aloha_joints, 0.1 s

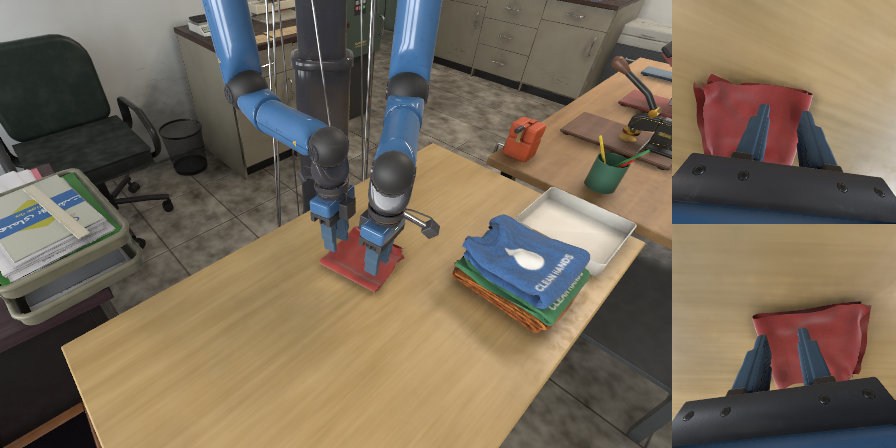R joints -36 4 92 0 -90 -16, 410 25 58, 8 7 -99, -79 61 -3, 33. L joints -14 8 87 3 -94 -114, 477 109 56, 0 -5 -100, 79 -61 3, 34. Torso joints 778. Base. Camera 1023 4 650, -75 3 -66, 3 100 0
[-0.238, 0.142, 1.517, 0.046, -1.646, -1.986, 0.36, -0.631, 0.076, 1.602, 0.003, -1.570, -0.286, 0.35, 0.778, 0.000, 0.000, 0.000]

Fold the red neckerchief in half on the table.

[-0.260, 0.209, 1.374, 0.041, -1.587, -1.966, 0.36, -0.576, 0.102, 1.515, 0.018, -1.523, -0.341, 0.35, 0.778, 0.000, 0.000, 0.000]
